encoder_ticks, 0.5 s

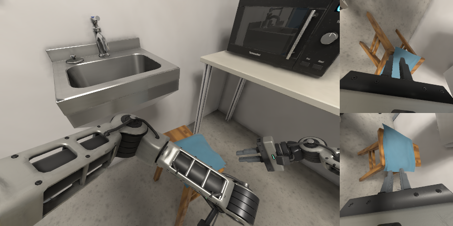R joints 48 58 -71 81 -53 51 -153, 468 -214 590, 15 77 -62, 48 49 73, 18. L joints 68 -10 -111 92 49 -103 73, 331 -45 565, 43 33 -84, 47 71 52, 18. Torso joints 185. Head 10 40. Camera 124 15 1068, 75 13 -64, 17 -99 0
2589,2704,1244,2973,1445,2628,302,18,2816,1936,787,3095,2602,876,2880,18,185,2161,2503

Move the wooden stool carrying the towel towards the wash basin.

2622,2785,1238,3049,1462,2646,310,18,2779,1980,889,3101,2639,888,2985,18,185,2161,2503
